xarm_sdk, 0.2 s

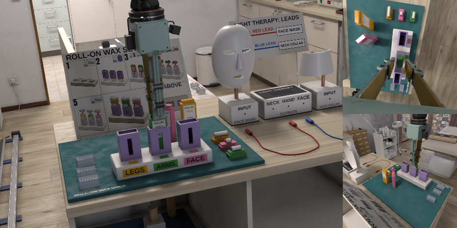R 710 -476 182, 1 0 -100, 0 -100 0, 38. Camera 445 -1718 609, 22 92 -33, 96 -27 -8
arm.set_servo_cartesian([709.8, -476.4, 181.6, -179.8, -0.4, -0.2])
arm.set_gripper_position(184)

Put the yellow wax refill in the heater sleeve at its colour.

arm.set_servo_cartesian([718.4, -465.1, 213.6, -179.7, -0.3, -0.2])
